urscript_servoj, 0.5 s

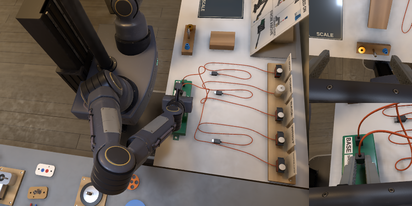R joints 53 49 43 134 -16 16 -95, 303 -85 66, 1 75 -67, 100 0 1, 15. L joints 3 3 -1 104 -21 73 3, 378 305 282, 0 0 -100, 0 -100 0, 110. Torso joints 531. Base. Camera 421 -554 1009, -21 40 -89, 97 17 -15
servoj([0.9324, 0.8586, 0.7428, 2.3426, -0.2705, 0.2785, -1.6512]) # right
rq_move(221) # right
servoj([0.0464, 0.0577, -0.0190, 1.8129, -0.3656, 1.2676, 0.0445]) # left
rq_move(0) # left
set_torso([0.531])
set_base([0.000, 0.000, 0.0000])

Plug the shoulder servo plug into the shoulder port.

servoj([0.9139, 0.8608, 0.7234, 2.3363, -0.2741, 0.2762, -1.6422]) # right
rq_move(255) # right
set_base([0.000, 0.000, 0.0002])
